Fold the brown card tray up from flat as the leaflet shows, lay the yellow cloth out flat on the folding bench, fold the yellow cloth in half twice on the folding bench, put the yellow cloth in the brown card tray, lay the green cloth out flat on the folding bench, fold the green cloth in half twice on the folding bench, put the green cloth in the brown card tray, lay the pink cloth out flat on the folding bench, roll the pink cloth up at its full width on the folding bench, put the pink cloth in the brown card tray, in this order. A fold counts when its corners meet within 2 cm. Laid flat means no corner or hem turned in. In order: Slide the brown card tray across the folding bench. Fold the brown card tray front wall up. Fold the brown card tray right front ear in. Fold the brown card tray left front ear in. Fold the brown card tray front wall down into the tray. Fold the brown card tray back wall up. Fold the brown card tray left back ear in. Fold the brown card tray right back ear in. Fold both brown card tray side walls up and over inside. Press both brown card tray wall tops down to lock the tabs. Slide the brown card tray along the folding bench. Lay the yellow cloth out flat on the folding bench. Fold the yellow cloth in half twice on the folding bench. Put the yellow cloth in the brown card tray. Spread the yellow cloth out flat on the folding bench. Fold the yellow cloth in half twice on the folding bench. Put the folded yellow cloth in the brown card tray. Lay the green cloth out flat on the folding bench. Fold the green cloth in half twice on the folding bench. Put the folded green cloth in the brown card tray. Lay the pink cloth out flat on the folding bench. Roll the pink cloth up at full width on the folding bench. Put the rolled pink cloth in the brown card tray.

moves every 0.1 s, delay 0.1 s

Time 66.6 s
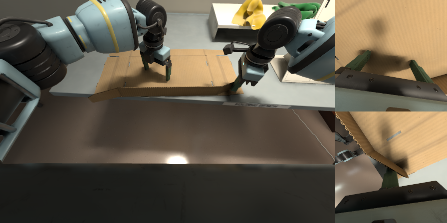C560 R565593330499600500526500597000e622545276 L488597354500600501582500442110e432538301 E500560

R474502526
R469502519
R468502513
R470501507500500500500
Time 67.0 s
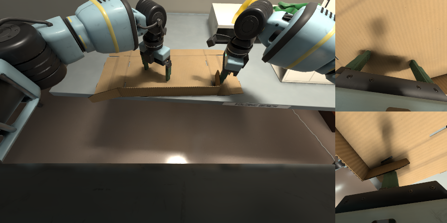C560 R553594340500600500526500597000e611546286 L488597354500600500582500442110e432539301 E500560

R472500501
R472500496
R475500493e487498507
R478500490e490497505
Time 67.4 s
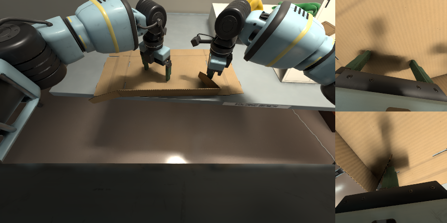C560 R541594339500600500526500596000e602546291 L488597354500600500582500442110e432539301 E500560

R482500488
R486501488
R493501492
R498501498
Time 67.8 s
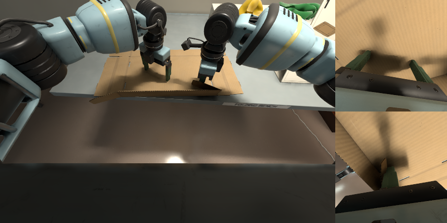C560 R533594334500600500526500597000e598546293 L488597354500600500582500442110e432539301 E500560

hold
hold
R511499510
R523497518
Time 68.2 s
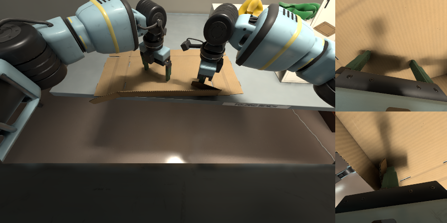C560 R534594334500600500526500597000e598546293 L488597354500600500582500442110e432539301 E500560

R530490517
R532482512 L500505499
R532473506 L495491499
R526469501500499499524 L489475499500499500480
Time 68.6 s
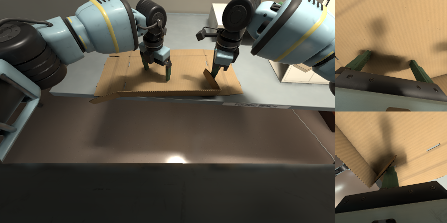C560 R547588341500600500526500597000e603544290 L488597353500600500582500442110e431539301 E500560

R500479503500495499500e497487502 L478468494500495500500
R472494510500491500540e476492514 L469473486500491500461e465482493
R458501515500489500500 L465478484500489500500
R456501515500489500534 L465479482499488500472
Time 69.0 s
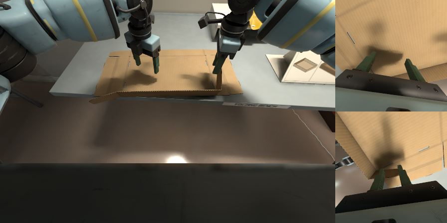C560 R543581344500600500517500599043e602539291 L477585349500600501587500450073e421532299 E500560

R459501514500489500500 L468487472499488500500
R459502514500490500522 L470494461500487500479
R459509511501494500500 L469499457500486500500
R461515508501498500513 L468500458499486500480
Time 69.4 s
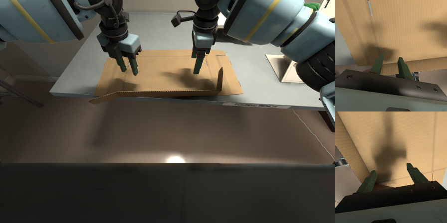C560 R525582350500600499501501600083e584539298 L463580336500600501595500468035e402529293 E500560

R464518507e465504505 L469500459499486500500
R464517506500500500514e464503503 L470500461499486500478
R462516506e461504501 L469501459499485500500e465498471
R465516505 L470503461499486500500
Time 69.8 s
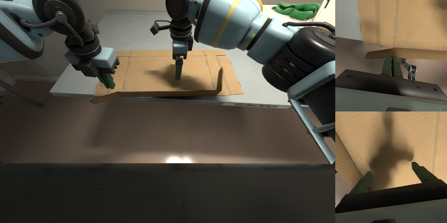C560 R508589353500600499500501600110e567540301 L450580318500600501599500489000e384529281 E500560

R478515503 L479514474499492500500
R494517502 L489526490
R501518502 L495532497
R501517501 L496531498
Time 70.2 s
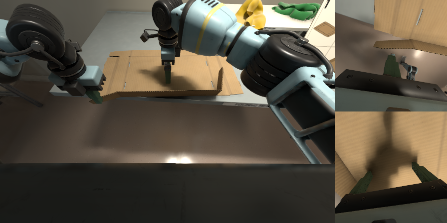C560 R501596354500600499501501600110e556543300 L442588308500600500600500499000e374532272 E500560

R500510500 L496518499
L498506500
hold
hold
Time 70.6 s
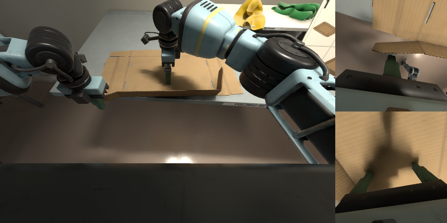C560 R501598355500600500501500600110e556545301 L440594308500600500600500499000e373536271 E500560

hold
hold
L500500502
hold
L500501502
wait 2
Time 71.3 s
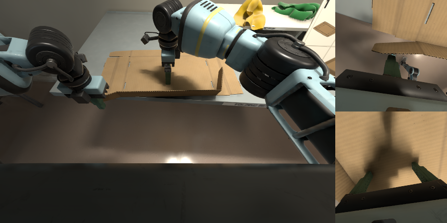C560 R501598355500600500501500600110e556545301 L441595308500600500600500499000e373536271 E500560

hold
L493500513
L487500526e502497502
L488501531
L492500532
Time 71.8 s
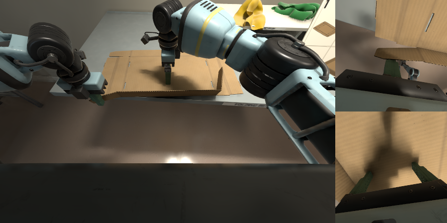C560 R501598355500600500501500600110e556545301 L438594314500600500600500499000e373535272 E500560

L498500531
L504499530
L511500529
L517501528
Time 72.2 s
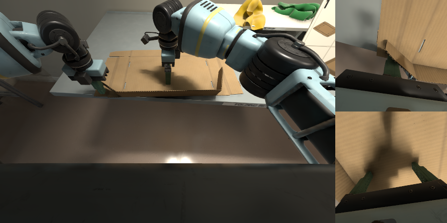C560 R501598355500600500501500600110e556545301 L437594327500600500600500499000e378535277 E500560

L523502525
L527501520e526497520
L530500514
L532500508
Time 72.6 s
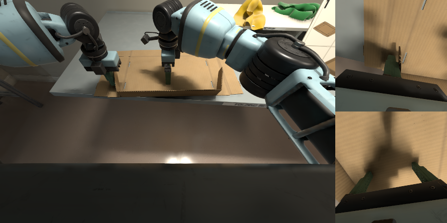C560 R501597354500600500501500600110e556545301 L446594337500600500600500499000e389535286 E500560

L531500501
L529501496
L527500490
L525500486
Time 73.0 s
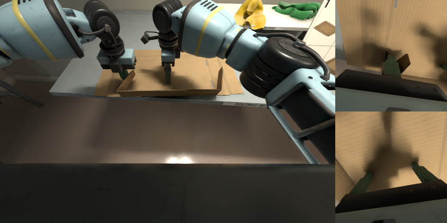C560 R501597354500600500501500600110e556545301 L460594338500600500600500499000e398535292 E500560

L521500483
L516501482
L509501489
L503501497
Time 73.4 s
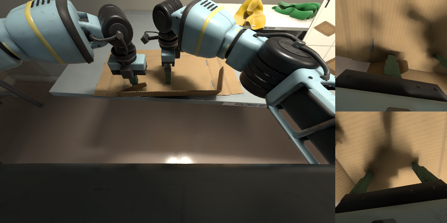C560 R501597354500600500501500600110e556545301 L469594331500600500600500499000e402535293 E500560

hold
hold
hold
L489498515
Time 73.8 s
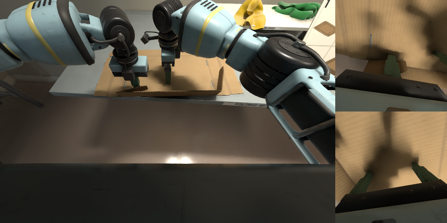C560 R501597354500600500501500600110e556545301 L470594330500600500600500499000e402535293 E500560

L478494528e496496498
L468488527e489492494
L463481517e483489490
L461471508
